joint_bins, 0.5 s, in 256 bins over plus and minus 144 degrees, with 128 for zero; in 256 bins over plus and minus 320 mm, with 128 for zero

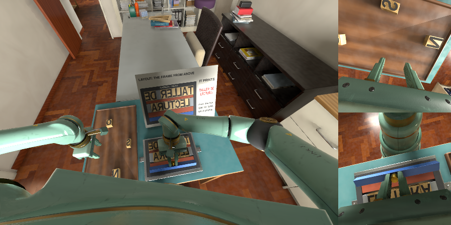R joints 59 5 -97 84 -131 108 30, 246 10 70, -49 -12 -86, -29 96 3, 17. L joints 7 79 -46 129 74 -79 2, 248 356 89, 0 0 -100, -95 -30 0, 47. Torso joints 409. Base. Camera 114 10 654, 56 8 -83, 13 -99 0

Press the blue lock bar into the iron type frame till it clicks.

127 128 127 126 128 127 127 1 128 128 128 128 128 128 128 109 128 128 128 128
